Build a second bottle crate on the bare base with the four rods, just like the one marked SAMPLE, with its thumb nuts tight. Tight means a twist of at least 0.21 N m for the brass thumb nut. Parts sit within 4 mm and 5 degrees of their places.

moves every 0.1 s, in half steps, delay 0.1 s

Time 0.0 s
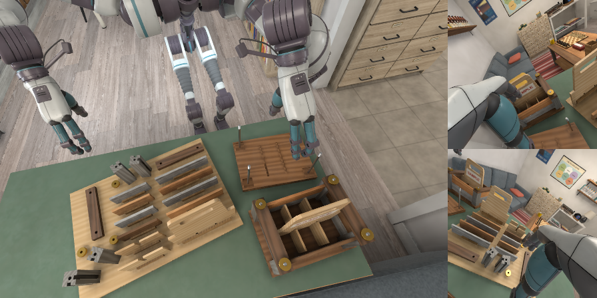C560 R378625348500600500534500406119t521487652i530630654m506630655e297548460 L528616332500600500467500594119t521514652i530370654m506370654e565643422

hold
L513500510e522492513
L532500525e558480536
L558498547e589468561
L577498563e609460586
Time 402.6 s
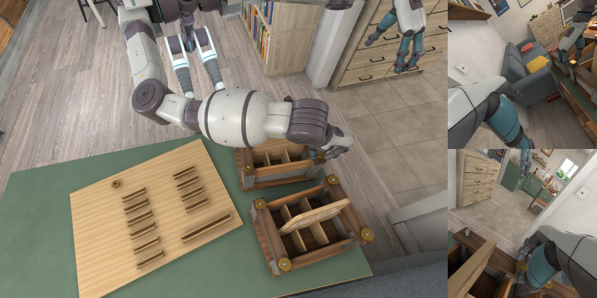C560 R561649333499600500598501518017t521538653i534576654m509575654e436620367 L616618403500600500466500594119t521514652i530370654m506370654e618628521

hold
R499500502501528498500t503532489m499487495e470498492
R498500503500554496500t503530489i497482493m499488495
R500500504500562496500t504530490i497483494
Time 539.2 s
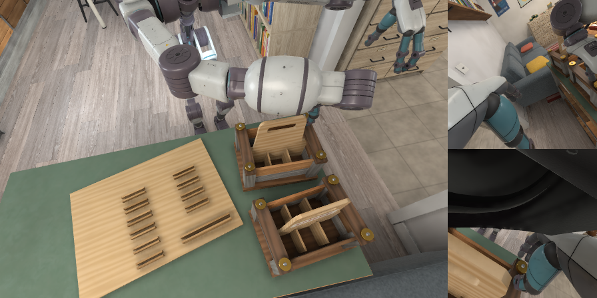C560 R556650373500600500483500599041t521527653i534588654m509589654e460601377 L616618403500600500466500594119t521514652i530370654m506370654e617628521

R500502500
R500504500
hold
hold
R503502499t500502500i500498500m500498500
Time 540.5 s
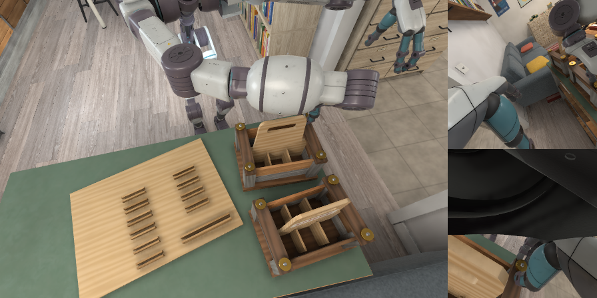C560 R557651373499600500484500599025t522535653i534580655m509581654e461601378 L616618403500600500466500594119t521514652i530370654m506370654e618628521

R499498502503550499500t500499500m500496500e442502469
R496498500503562499500m500499500
R497498501503566499500t502514496i500493498m500495498e415500463
R497498501504568498500t503527492i499487496m499490495
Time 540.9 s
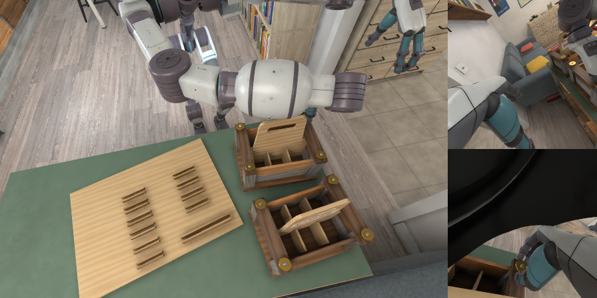C560 R557650373499600500515500599024t521534654i533581655m509578655e451602372 L616618403500600500466500594119t521514652i530370654m506370654e617628522

R497498501504568498500t504536487i498483495m499485493e415496467
R498498503502566497500
R499496506502566497500e422476478
R499496506502566497500
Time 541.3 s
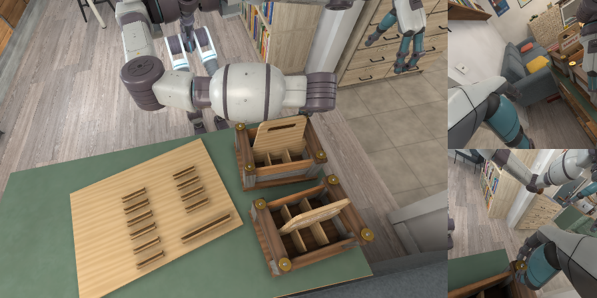C560 R556650373499600501561500579017t521539653i534578654m508576653e434600366 L616618403500600500466500594119t521514652i530370654m506370654e618628521

R499498506502566497500e437456489
R499498506502564497500t506533487
R499498506502562497500e457428503
R500498504501560498500
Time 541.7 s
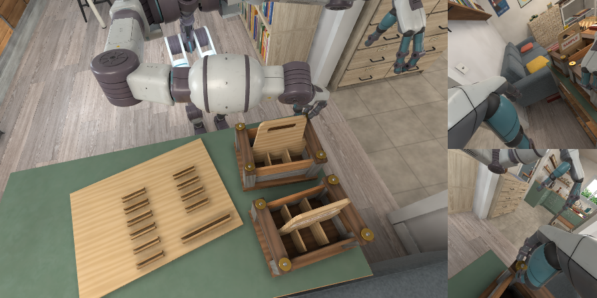C560 R556650373501600502591499541017t520539653i534577654m508576653e421591364 L616618403500600500466500594119t521514652i530370654m506370654e617628521

R500498504500556500500
R500498504500552500500e501406526
R501498503500550500500i497484494
R501498503498548499500e514432527
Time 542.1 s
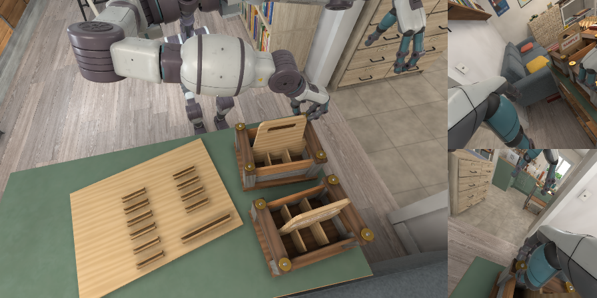C560 R556651373501600502600499499017t520539653i534577654m508576653e418572367 L616618403500600500466500594119t521514652i530370654m506370654e617628521

R502498501497544501500e513470514
R503498502499528502500e508498502
R502500504498512503500e506510497
R502500504
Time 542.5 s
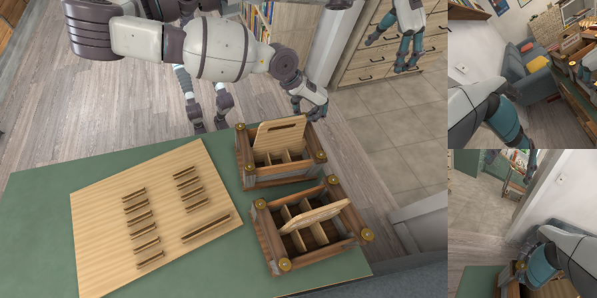C560 R556651373501600501595499470017t521539653i533578654m508576653e420564371 L616618403500600500466500594119t521514652i530370654m506370654e617628521

hold
hold
R503498502500496500500t502517495i499492497m500493497
R503496502500494500500t501500500i500499500m500499500
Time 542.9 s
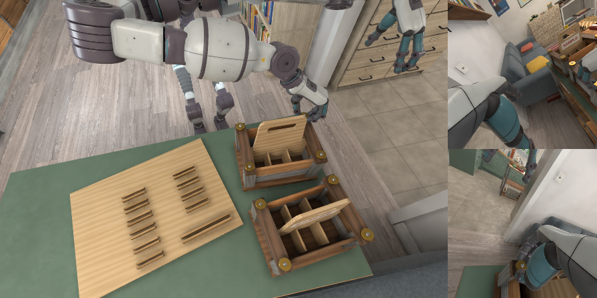C560 R556651373500600500595500468017t521539653i533578654m508576653e421565370 L616618403500600500466500594119t521514652i530370654m506370654e617628521

Rt500499500i500501500m500501500
R502498504500498500500
Rt500501500i500501500m500501500
Rt500500499i500501500m500501500
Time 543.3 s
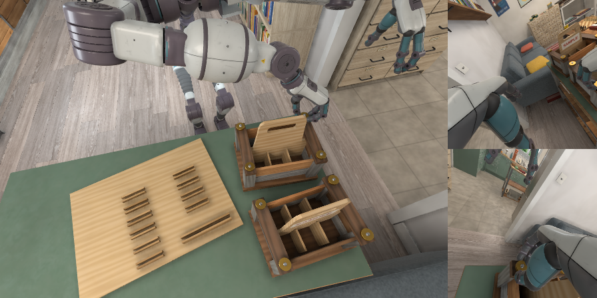C560 R556650373500600500596500471022t521536653i534579654m508577654e420566370 L616618403500600500466500594119t521514652i530370654m506370654e617628522

Rt500496499i500505500m500505500
Rt500491499i500509500m501510500
Rt501490500m501513500
Rt501495500m501507500
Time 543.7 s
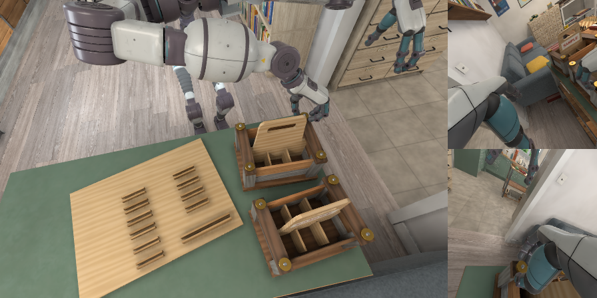C560 R556650374500600500596500471034t521530652i534586654m508585654e420566370 L616618403500600500466500594119t521514652i530370654m506370654e617628522

R498500499500496500500t500499500m500501500
R498500499500476500500t500501500
R499498497501456498500
R499500497502444497500t500500501
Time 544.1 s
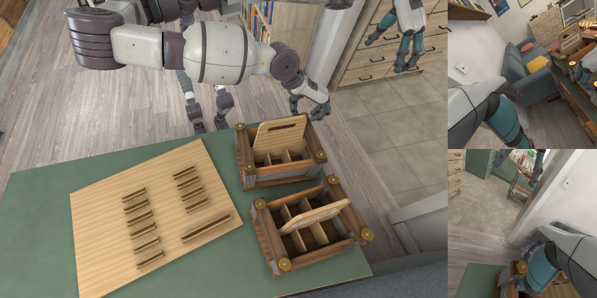C560 R556650374500600500599500483041t521527652i534588654m509588654e419568369 L616618404500600500466500594119t521514652i530370654m506370654e617628522

R498500496502440497500
R499500497502438497500e504590481
R500500500502432497500
R501500503501426498500
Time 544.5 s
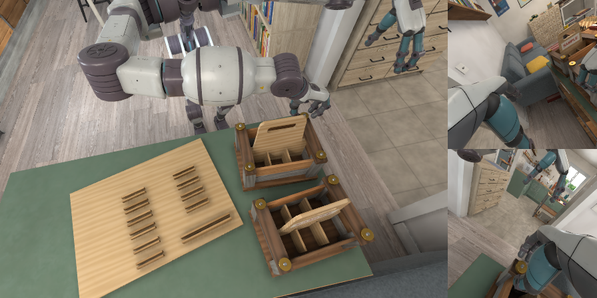C560 R556650373502600501596497528041t521527653i534588654m509588654e417587364 L616618403500600500466500594119t521514652i530370654m506370654e617628522

R502500501501420498500e564572505
R503500502501412498500
R503500502501408498500e603536525
R503498502502406501500
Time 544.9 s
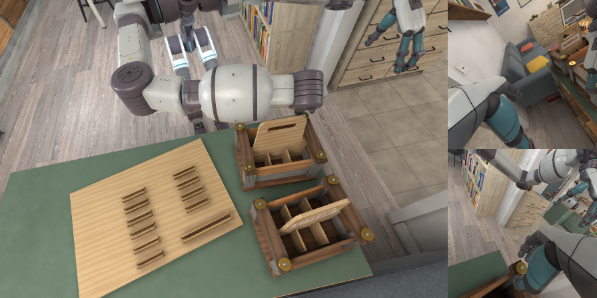C560 R556650374504600503561495579041t521527653i534588654m509588654e429603364 L616618403500600500466500594119t521514652i530370654m506370654e618628521

R503496502498406503500e627496548
R503500502497406505500e625478559
R504498500495412504500t500502500i500499500e614460562
R504500498493446505500t500505500i500496500m501496501
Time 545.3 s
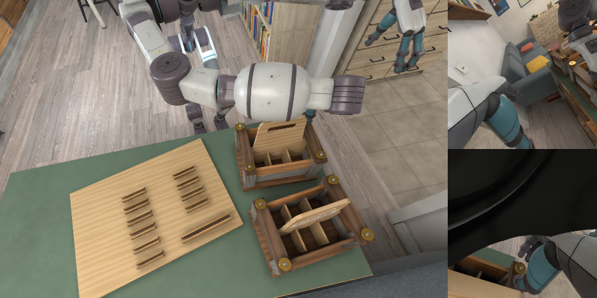C560 R556650374502600505495495600041t521527653i534588654m509588654e453604373 L616618403500600500466500594119t521514652i530370654m506370654e618628521

R500502496490480506500
R497504494t500501500i500501500m500501500
R499502497t500506499i500498500m500498499
Rt500501500i500499500m500499500
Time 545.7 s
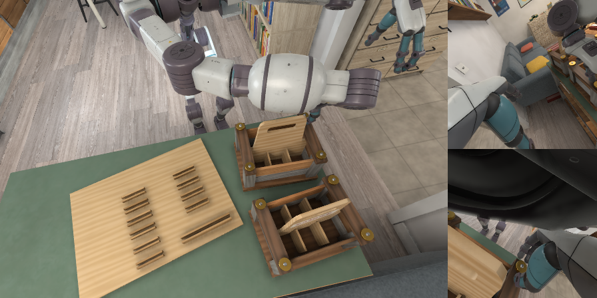C560 R556650373500600501479499598034t521531653i534586654m509586655e463600379 L616618403500600500466500594119t521514652i530370654m506370654e618628521

Rt500502500i500499500m500498500
Rt500506498i499497499m500496499
Rt500499500i500499500m500499500
R498500499498502499500i500497500m500497500
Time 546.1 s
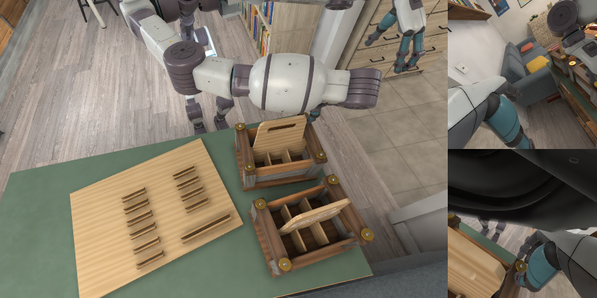C560 R557650373499600500479500598027t521536652i533583654m509583654e463600379 L616618403500600500466500594119t521514652i530370654m506370654e618628521

R497500501499502497500i500498501m500496501
Ri500496500
R498502499i500496500m500495500
R500502500500502500500i500495500m500498500
